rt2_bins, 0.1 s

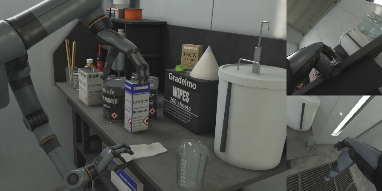R 595 38 401, 0 0 -100, 100 0 0, 96, tips 17 -13 122, 29 106 123, 6 107 125, -18 107 121. L 529 283 4, 68 69 -25, -18 -18 -97, 40, tips 17 -18 124, 26 -75 125, 6 -75 125, -13 -41 67. Camera 857 -715 598, -25 92 -30, 96 27 3

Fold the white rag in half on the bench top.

0 128 128 128 128 128 128 0 128 128 128 128 128 128 128 128 128 128 128 128 128 128 129 128 128 128 168 128 126 128 128 130 128 128 130 128 128 128 128
